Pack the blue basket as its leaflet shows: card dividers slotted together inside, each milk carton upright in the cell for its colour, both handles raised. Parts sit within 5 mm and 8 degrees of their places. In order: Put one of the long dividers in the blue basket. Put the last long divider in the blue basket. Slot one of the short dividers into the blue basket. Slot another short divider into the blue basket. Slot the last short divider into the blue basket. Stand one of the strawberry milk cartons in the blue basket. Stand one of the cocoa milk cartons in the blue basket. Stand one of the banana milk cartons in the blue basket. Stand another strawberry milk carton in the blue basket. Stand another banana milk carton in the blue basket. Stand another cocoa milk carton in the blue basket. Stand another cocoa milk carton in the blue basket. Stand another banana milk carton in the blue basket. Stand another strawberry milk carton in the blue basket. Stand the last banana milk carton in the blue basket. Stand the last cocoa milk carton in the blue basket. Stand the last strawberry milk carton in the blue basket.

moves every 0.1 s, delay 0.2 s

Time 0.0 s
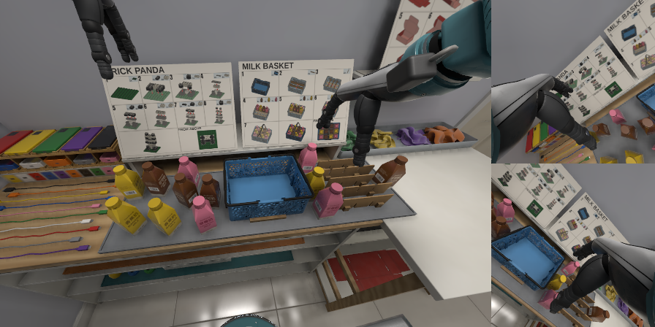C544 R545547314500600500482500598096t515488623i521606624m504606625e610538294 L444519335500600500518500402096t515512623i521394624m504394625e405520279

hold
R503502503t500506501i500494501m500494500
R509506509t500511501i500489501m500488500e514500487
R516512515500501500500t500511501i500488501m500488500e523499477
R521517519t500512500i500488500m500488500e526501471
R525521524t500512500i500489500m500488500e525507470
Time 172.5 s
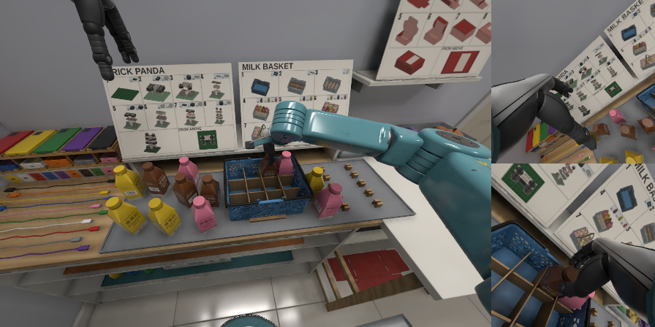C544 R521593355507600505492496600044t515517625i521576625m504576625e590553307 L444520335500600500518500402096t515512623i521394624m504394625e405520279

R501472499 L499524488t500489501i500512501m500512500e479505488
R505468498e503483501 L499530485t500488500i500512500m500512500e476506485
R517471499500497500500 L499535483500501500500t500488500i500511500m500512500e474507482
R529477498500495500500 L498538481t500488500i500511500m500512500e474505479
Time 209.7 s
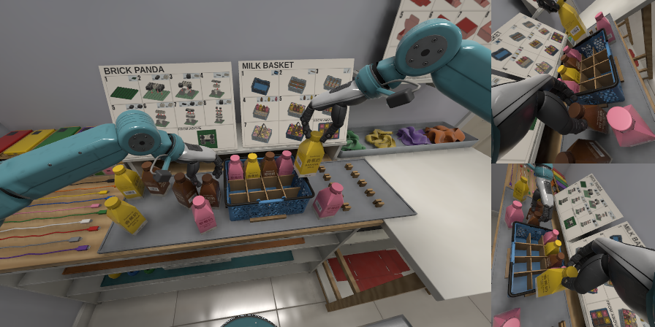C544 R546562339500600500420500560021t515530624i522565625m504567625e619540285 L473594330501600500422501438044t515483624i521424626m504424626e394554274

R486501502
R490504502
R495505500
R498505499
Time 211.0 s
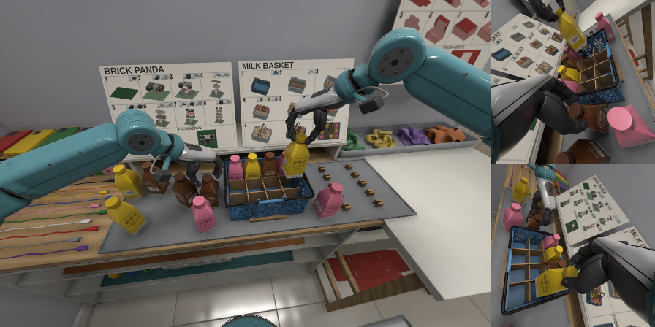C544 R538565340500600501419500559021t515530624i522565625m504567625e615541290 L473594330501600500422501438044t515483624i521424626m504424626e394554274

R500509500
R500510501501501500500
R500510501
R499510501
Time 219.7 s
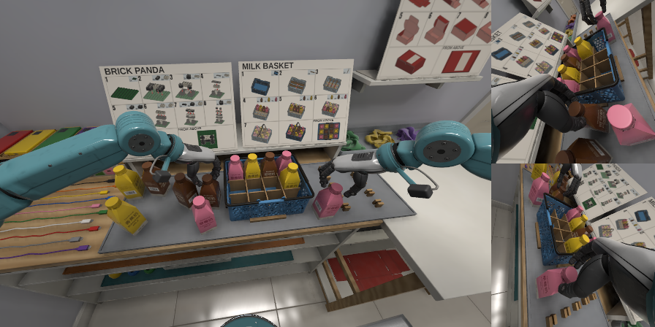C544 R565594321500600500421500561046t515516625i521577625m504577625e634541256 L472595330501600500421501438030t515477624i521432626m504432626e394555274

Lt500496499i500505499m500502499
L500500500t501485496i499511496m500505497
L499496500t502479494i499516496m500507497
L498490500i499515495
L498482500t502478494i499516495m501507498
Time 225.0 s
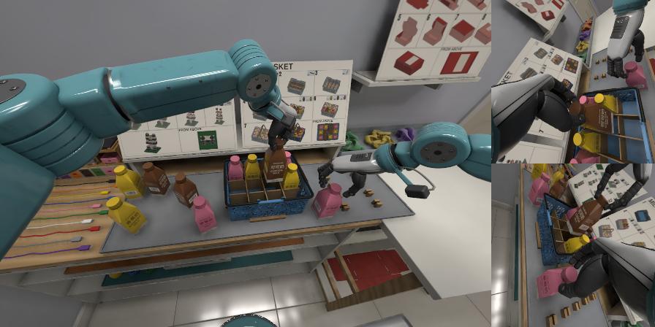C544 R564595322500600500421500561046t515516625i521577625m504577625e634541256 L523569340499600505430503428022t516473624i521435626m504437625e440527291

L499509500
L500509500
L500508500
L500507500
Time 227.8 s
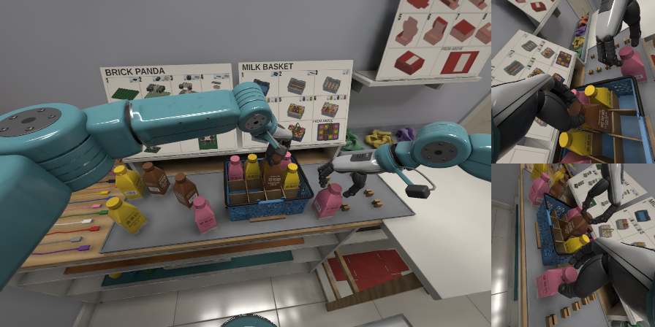C544 R564595322500600500421500561046t515516625i521577625m504577625e634541256 L523584341499600505429503429022t514473624i521435626m504437625e439535292

L501512499
L500513499t504472490
L500511500
L500509499
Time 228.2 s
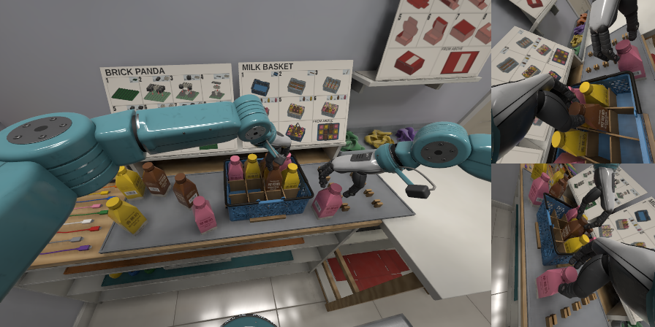C544 R564595322500600500421500561046t515516625i521577625m504577625e634541256 L523590341499600505429503429022t514473624i521435626m504437625e439539292

L500507499
L500505499
hold
hold
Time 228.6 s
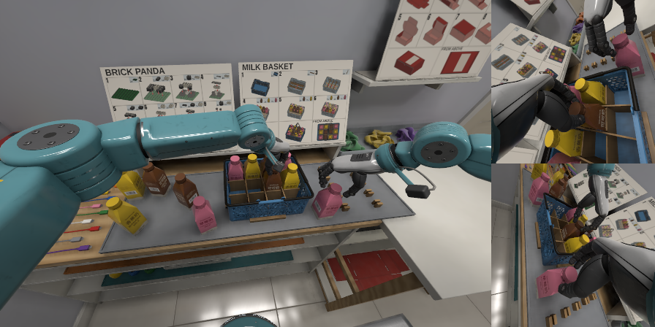C544 R564595322500600500421500561046t515516625i521577625m504577625e634541256 L523594340499600506429503429022t515473624i521435626m504437625e439541293

hold
L500500500t502485496i499511497m500504498
Lt501500500i500501500m500501500
Lt500501500i500499500m500499500
Lt499501500i500499500m500498500
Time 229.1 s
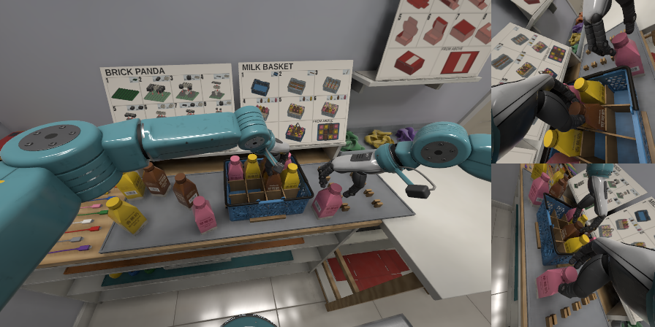C544 R564595322500600500421500561046t515516625i521577625m504577625e634541256 L524594340499600506429503429023t515473624i521435626m504437625e439542293

Lt499501500i500498500m500497500
Lt499502500i500498500m500497500
Lt500507500i500492499m500491500
Lt500508500i500492499m500490500
Lt500505500
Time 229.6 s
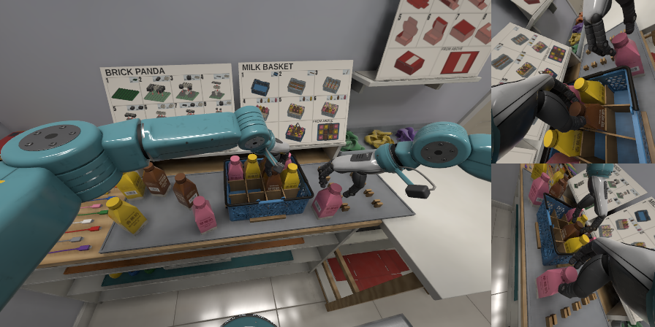C544 R564595322500600500421500561046t515516625i521577625m504577625e634541256 L523594340499600506429503429029t515476624i522432626m504434625e439542293

hold
hold
hold
hold
hold
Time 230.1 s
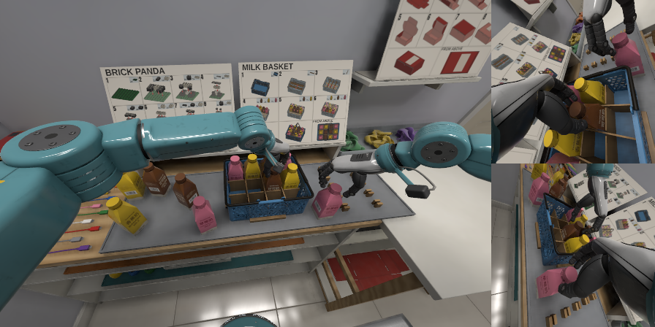C544 R564595322500600500421500561046t515516625i521577625m504577625e634541256 L523594340499600506429503429044t515483624i522424625m504424625e439542293

L500491500t500501500i499498500m500498500
L501481500
L499471499
L494466497500499501500
L480474497500493500500
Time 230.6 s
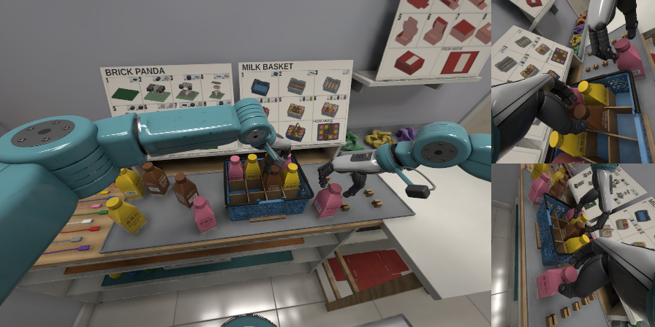C544 R564595322500600500421500561046t515516625i521577625m504577625e634541256 L524589340499600506429503429046t515484624i521422625m504422626e439540293

L466487498499486499500e472487497
L456496499499483499500e465490495
L453499499499482500500e465493493
L453499499499482499500e466496491
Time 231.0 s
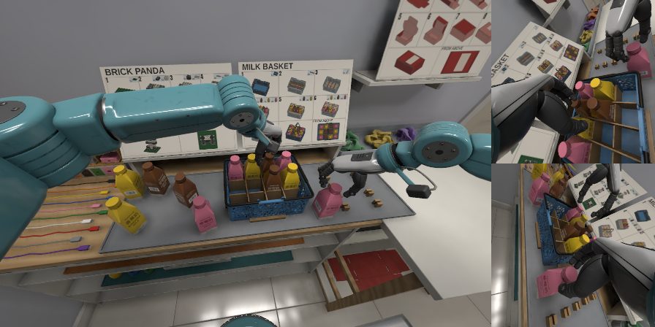C544 R565594322500600500421500561046t515516625i521577625m504577625e634541256 L513579339499600505440503420047t515484624i521422625m504422626e432533291

L454500497499482499500e467497489
L454500495498482500500e469496488
L453500494498482500500e470496487
L451500493499482500500
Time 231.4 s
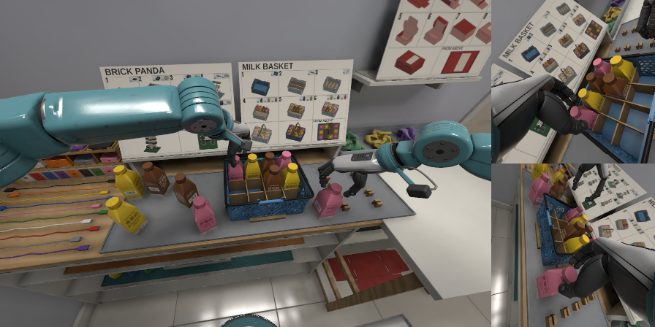C544 R565595322500600500421500561046t515516625i521577625m504577625e634542256 L493580338499600504463503407047t515484624i521422625m504422626e417531288

L449500493499481500500
L450501493499481499500
L452501494499482499500
L454504495498482500500e475499482
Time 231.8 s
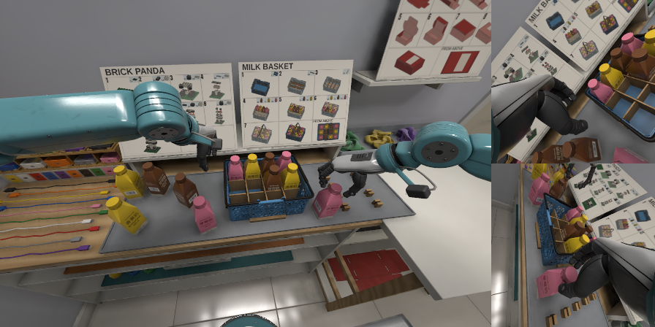C544 R565595322500600500421500561046t515516625i521577625m504577625e634541256 L472580335500600502489502401047t515484624i521422625m504422626e404530281

L458507496498483500500e480500484
L471515497499489500500e486506489
L486523497e492511495
L496524498
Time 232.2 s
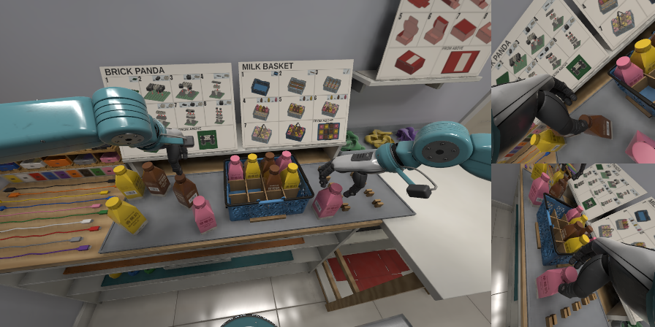C544 R565595322500600500421500561046t515516625i521577625m504577625e634542256 L454582333501600501514500401047t515484624i521422625m504422626e393531274

L499519499
L500512499
L500508499
L499507500
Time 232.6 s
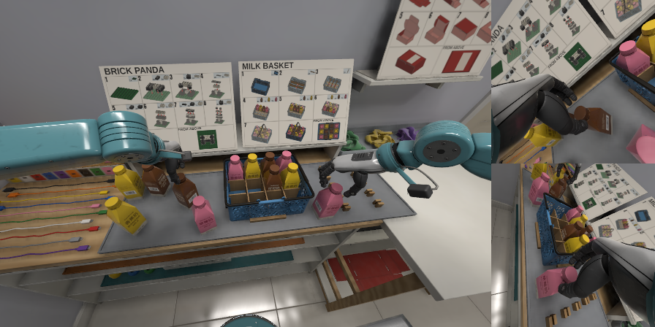C544 R565594321500600500421500561046t515516625i521577625m504577625e634541256 L451590332500600500515500401047t515484624i521422625m504422626e391535272

L499508500
L499508500
L500506500
L501503500
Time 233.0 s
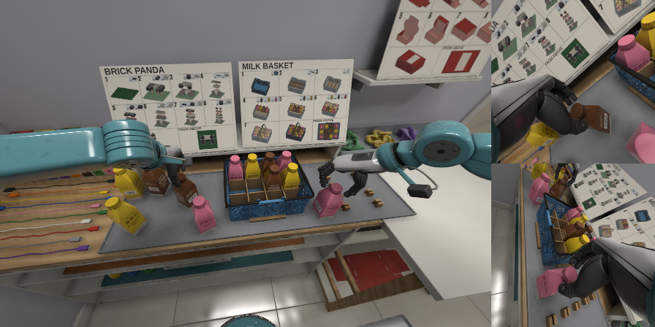C544 R565594321500600500421500561046t515516625i521577625m504577625e634541256 L451593332500600500515500401047t515484624i521422625m504422626e390537272

hold
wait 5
Lt500495500i500505500m501505500
hold
Lt500495500m500505500
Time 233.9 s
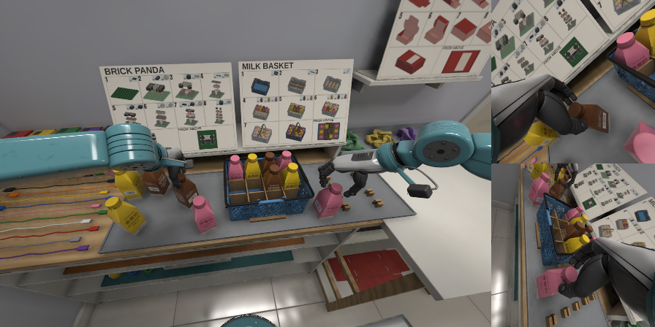C544 R565594321500600500421500561046t515516625i521577625m504577625e634541256 L451595332500600500515500401047t515484624i521422625m504422626e390538272

Lt500496500i500504500m500505500
Lt500496500i500504500m500505500
Lt500496500m500506500
Lt500496500i500504500m500506500
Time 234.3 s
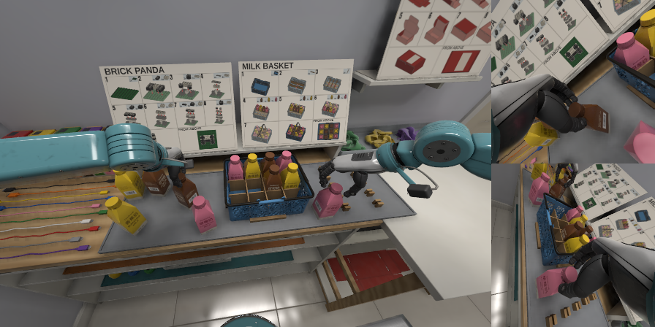C544 R565594321500600500421500561046t515516625i521577625m504577625e634541256 L451595332500600500515500401036t515478624i521427625m504428626e390538272

Lt500496500i500504500m500506500
Lt500501500m500501500
Lt500501500i500504500
Lt501493498i500503499m500504498
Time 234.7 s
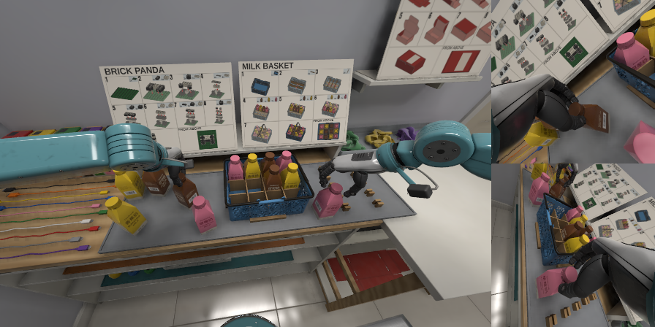C544 R565594321500600500421500561046t515516625i521577625m504577625e634541256 L451594332500600500515500401027t515475625i521433625m504434626e390538272

Lt502480495i500509497m500508497
Lt502476493i500511496m500509497
Lt502478494
hold
L499497500
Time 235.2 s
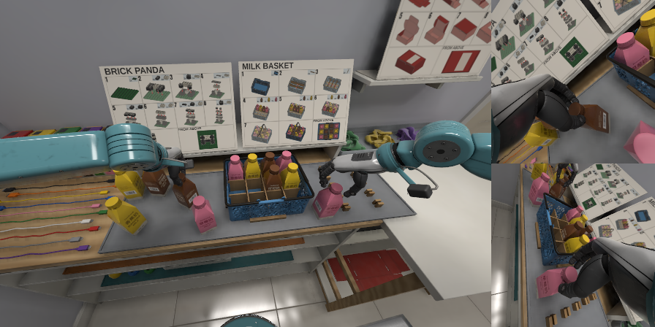C544 R565594321500600500421500561046t515516625i521577625m504577625e634541256 L451595332500600500515500401024t515473624i521435625m504435626e390538272

L499492499
L499486499t502479493i499512497m501510496
L500481500t502476492i499514496m501511496
L501475501t502473490i499516495m501512495e501485499
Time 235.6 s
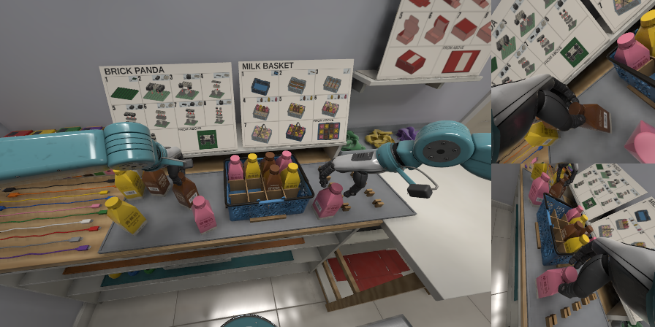C544 R565594321500600500421500561046t515516625i521577625m504577625e634541256 L451593332500600500515500401023t516473624i521434625m504435626e390537272

L501470501t502472490i499517494e502482499
L500469500e501483498
L500470500
L500470501
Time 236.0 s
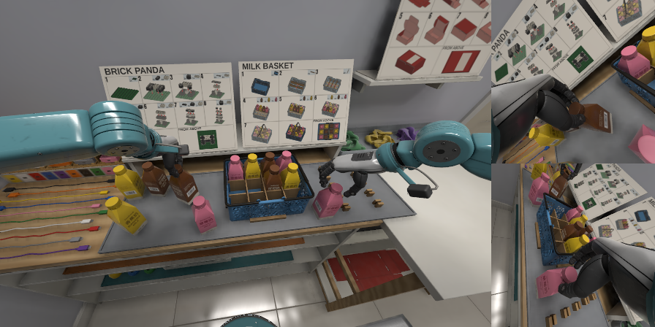C544 R565594322500600500421500561046t515516625i521577625m504577625e634541256 L451584332500600500515500401023t516472624i521434625m504435626e390532272

L500469501
L500472500
L500476499
L500480500
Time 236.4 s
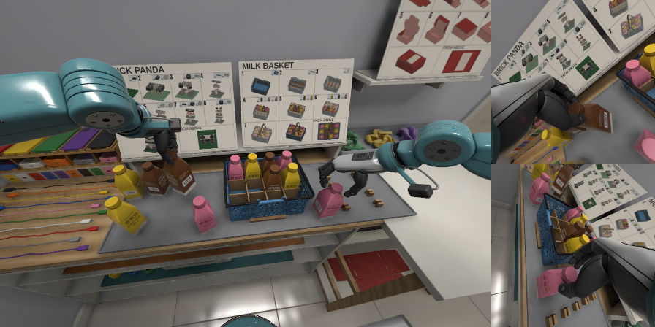C544 R565594321500600500421500561046t515516625i521577625m504577625e634541256 L451571332500600500515500401023t516472624i521434625m504435626e391526271

L500485500
L502490500500501500500
L506495500500503500500
L511498501500505500500e505496503
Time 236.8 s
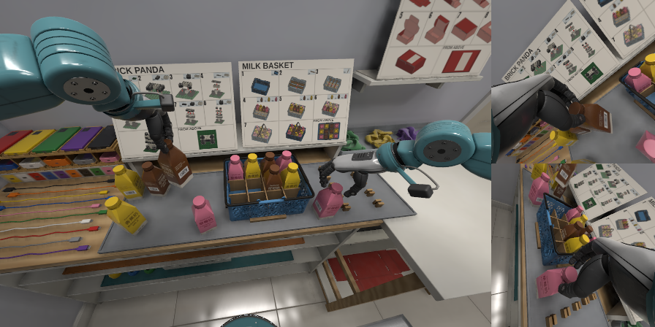C544 R565594321500600500421500561046t515516625i521577625m504577625e634541256 L451563332500600500515500401023t516472624i521434625m504435626e392522270

L516500501500507500500
L519499501500509500500
L521500502500510500500
L523499503500510500500
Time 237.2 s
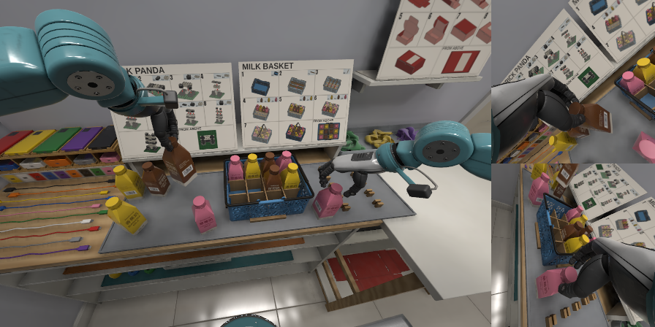C544 R565594322500600500421500561046t515516625i521577625m504577625e634541256 L455562332500600500508500400023t516472624i521434625m504435626e394522272

L524500502500511500500
L525500502501511499500
L524500501501511499500t501473490
L523499502500511500500
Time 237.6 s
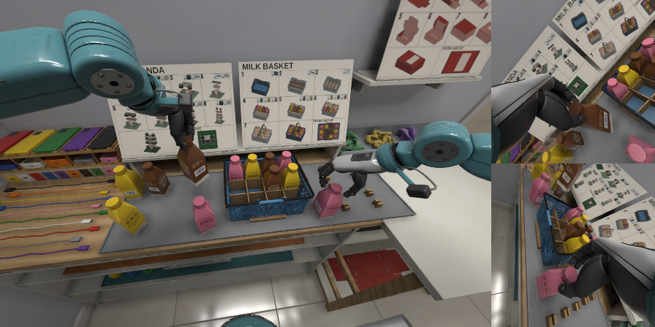C544 R564595322500600500421500561046t515516625i521577625m504577625e634541256 L465562333500600500493500400023t516472624i521434625m504435626e398522276

L523499502500511500500e513499508
L524500502500511500500e512498507
L524500501500511500500
L523499501500510500500
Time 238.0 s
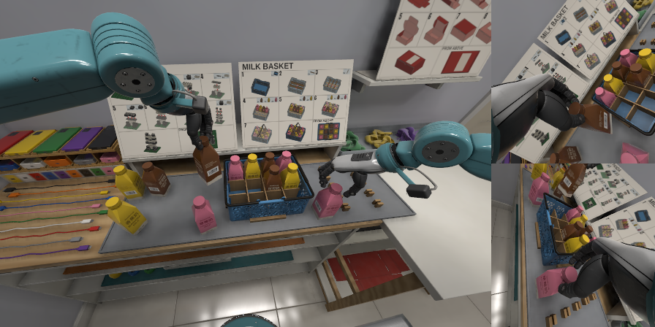C544 R565595322500600500421500561046t515516625i521577625m504577625e634541256 L475562334500600500477500403023t515472624i521434625m504435626e403523279

L523498502500510499500
L523498502500511499500
L523497502500511500500
L523497502500511500500
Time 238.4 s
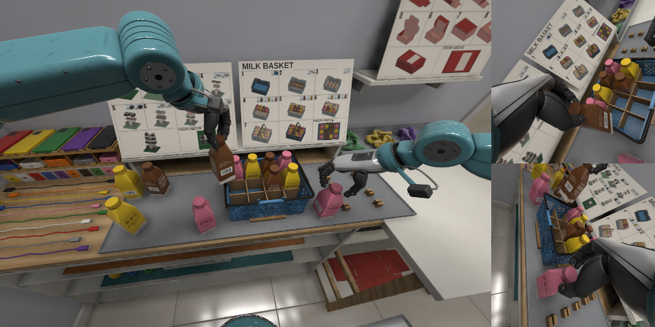C544 R565594321500600500421500561046t515516625i521577625m504577625e634541256 L485562335500600500462500407023t515472624i521434625m504435626e409523282

L522498501501511500500
L522498501501511499500
L523497501500511499500
L524498501500511500500e519499506
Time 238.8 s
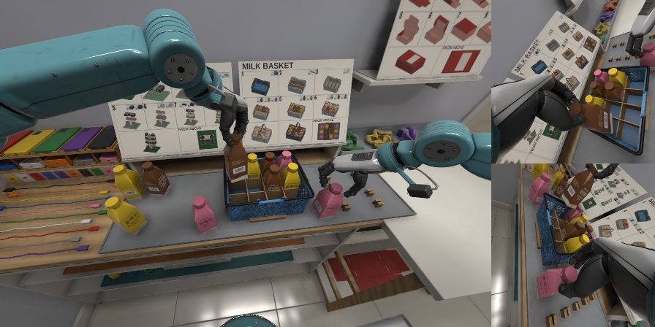C544 R565594321500600500421500561046t515516625i521577625m504577625e634541256 L495561336500600500448500415023t515472624i521434625m504435626e415524286

L525501502500511500500e520500506
L521503503500509500500
L513506502500506500500
L505507500
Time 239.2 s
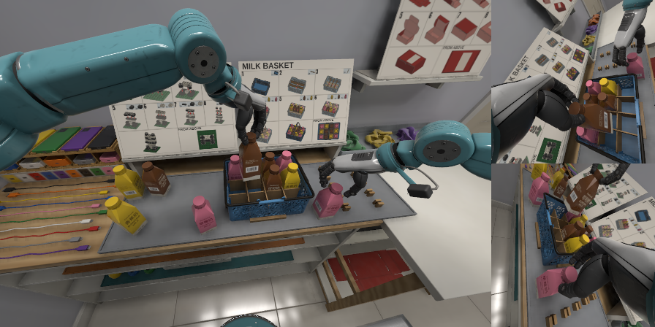C544 R565594321500600500421500561046t515516625i521577625m504577625e634541256 L505561336500600500434500424023t515472624i521434625m504435626e423524288

L501508499
L500505500
L500502500
hold
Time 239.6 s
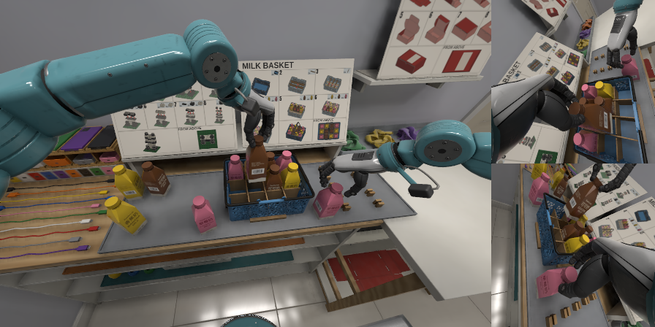C544 R565594321500600500421500561046t515516625i521577625m504577625e634541256 L509564336500600500430500428023t515472624i521434625m504435626e426526289

hold
hold
L500500501500501500500
L500502501501502500500
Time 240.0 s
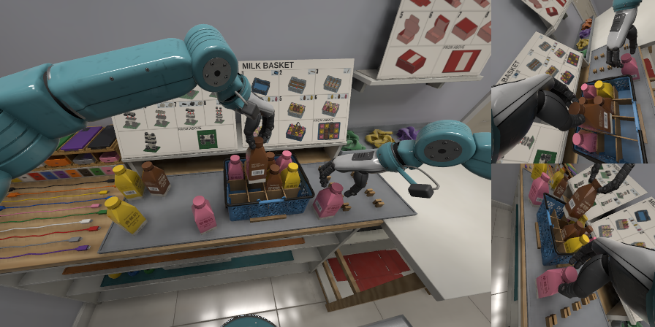C544 R565594321500600500421500561046t515516625i521577625m504577625e634541256 L509565336500600500431500428023t515472624i521434625m504435626e426527289

L500503502502502500500
L500504502502502500500
L500505502502503500500
L500506501502504500500
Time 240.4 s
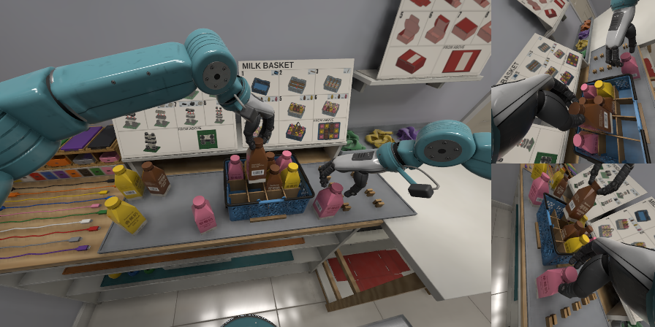C544 R565594321500600500421500561046t515516625i521577625m504577625e634541256 L509566337500600502429502430023t515472624i521434625m504435626e426528289

L500507501502503500500
L500509501
L500510501
L500510500
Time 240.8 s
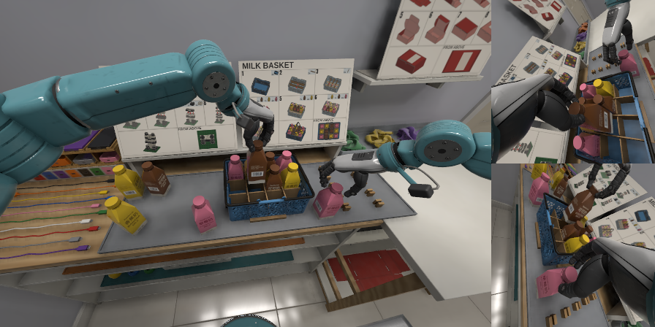C544 R565594321500600500421500561046t515516625i521577625m504577625e634541256 L509569338501600504426503433023t515472624i521434625m504435626e425530290

L500510500
L500510500
L500509500
L500507500
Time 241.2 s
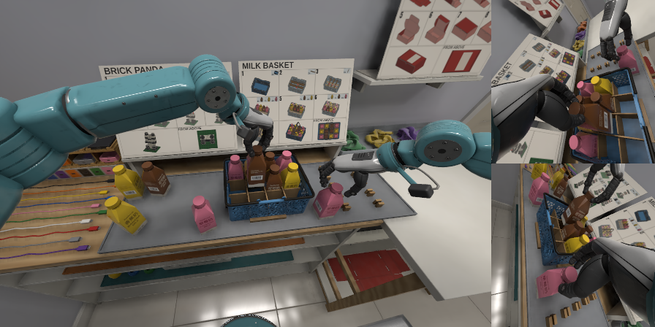C544 R565594321500600500421500561046t515516625i521577625m504577625e634541256 L509574338500600504426503433023t515472624i521434625m504435626e424532290

L500505500
L500503499
hold
L500500499
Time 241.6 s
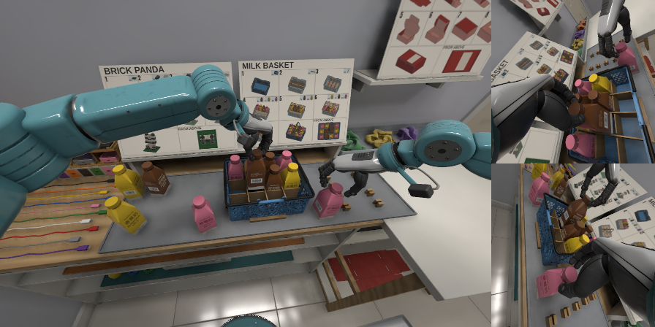C544 R565594321500600500421500561046t515516625i521577625m504577625e634541256 L509577338500600504426503433023t515472624i521434625m504435626e424534290

hold
hold
L501500500500499500500
L501501500500498500500
L501502500
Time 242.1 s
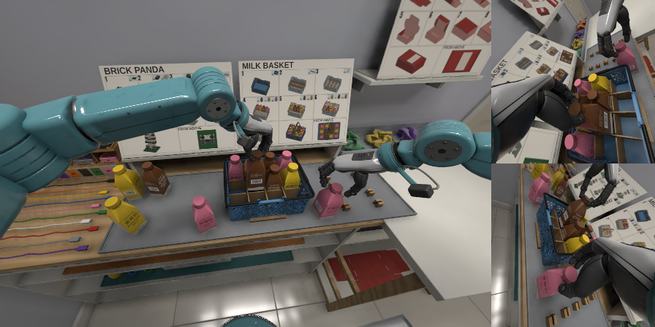C544 R565594321500600500421500561046t515516625i521577625m504577625e634541256 L509577338501600504426503433023t515472624i521434625m504435626e424535290

L500503500
L500504499
L500504499
L501504499
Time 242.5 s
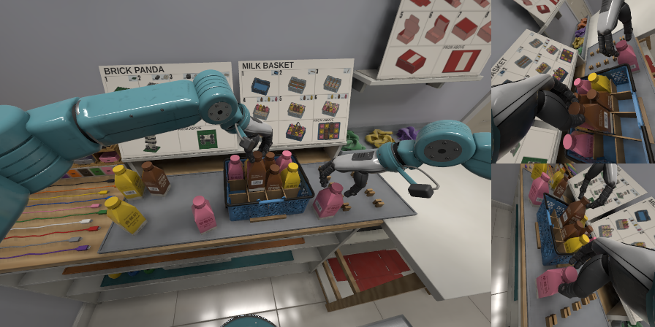C544 R565594321500600500421500561046t515516625i521577625m504577625e634541256 L509579338500600504427503432023t515472624i521434625m504435626e424535290

L501503500e500498499
hold
hold
hold
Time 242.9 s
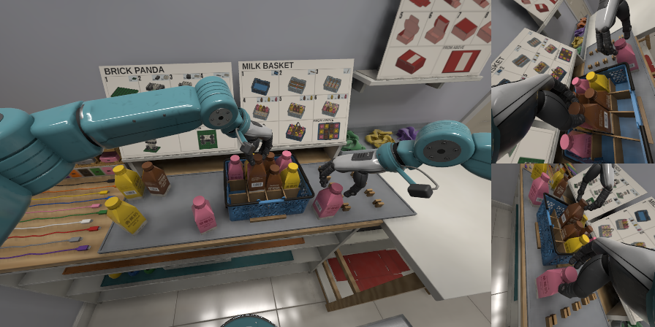C544 R565594322500600500421500561046t515516625i521577625m504577625e634541256 L509581338500600504427503432023t515472624i521434625m504435626e424536290

hold
L500501500
L500504500
L500507500
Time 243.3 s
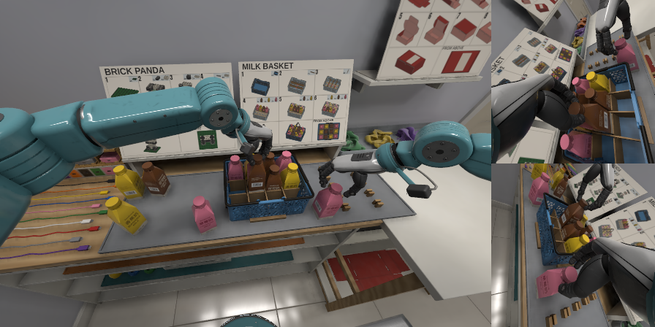C544 R565595322500600500421500561046t515516625i521577625m504577625e634541256 L509581338500600504427503432023t515472624i521434625m504435626e424536290

L500509500
L500512500
L499513500
L499513500
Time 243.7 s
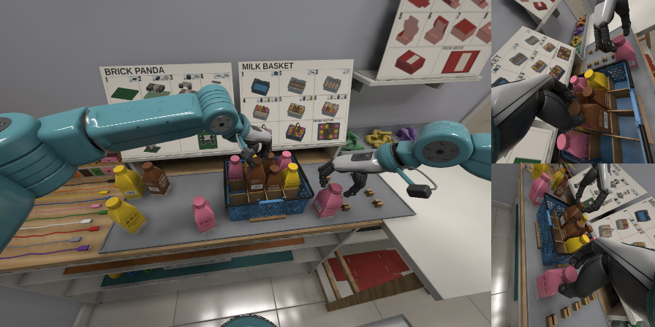C544 R565595322500600500421500561046t515516625i521577625m504577625e634541256 L509585338500600504427503432023t515472624i521434625m504435626e424538290

L500513500
L500512500
L500509500501500500500
L500507500
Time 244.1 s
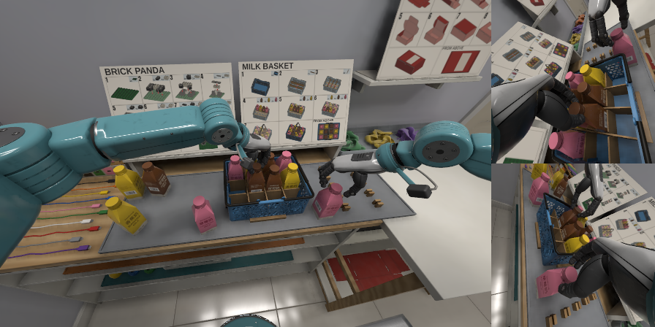C544 R565594322500600500421500561046t515516625i521577625m504577625e634541256 L509591338500600504427503432023t515472624i521434625m504435626e424541290

L500504500
hold
L500500500
hold
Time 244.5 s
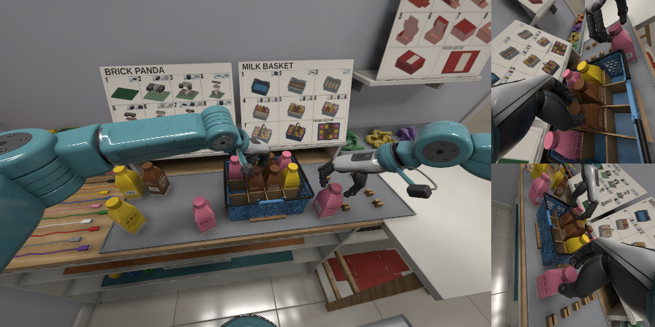C544 R565595322500600500421500561046t515516625i521577625m504577625e634541256 L509594338500600505427504432023t515472624i521434625m504435626e424543290

hold
L500500500t500486496i500509497m500507497
Lt500501500i500501500m500501500
Li500499500m500499500
Lt500501500i500498500m500498500
Lt500501500i500498500m500497500
Lt500502500i500497500m500497500
Lt500509500i500491500m500491500
Lt500508500i500491500m500492499
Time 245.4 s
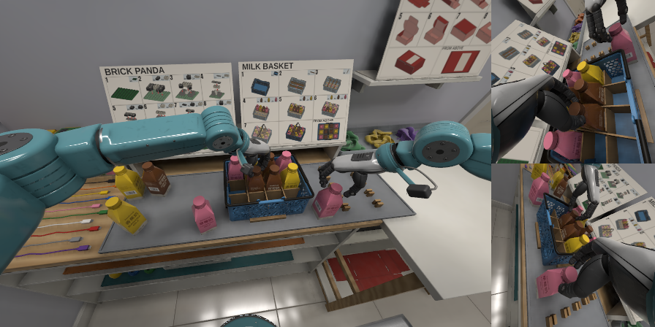C544 R565595322500600500421500561046t515516625i521577625m504577625e634541256 L509594338501600505427504432028t515475624i521432625m504432626e424543290

Li500495500
Lt500502500
Li500501500
hold
